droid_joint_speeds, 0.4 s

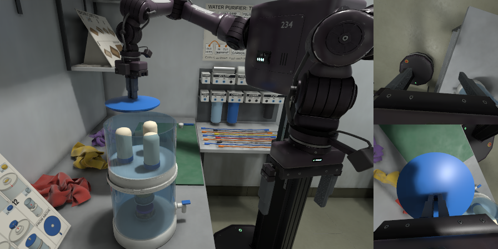R joints 123 48 -124 97 -78 19 103, 505 -287 1131, 1 0 -100, -53 85 0, 9. L joints 124 66 -135 123 -72 4 -147, 383 299 1046, 0 0 -100, 94 -33 0, 110. Torso joints 854. Base. Camera 726 469 1322, -48 -80 -36, -86 50 3

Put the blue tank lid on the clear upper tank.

[0.27, -0.64, -0.09, -0.20, 0.11, 0.49, 0.35, 1.00, 0.00, 0.00, 0.00, 0.00, 0.00, 0.00, 0.00, 0.00, 0.001, 0.000, 0.000, 0.000]
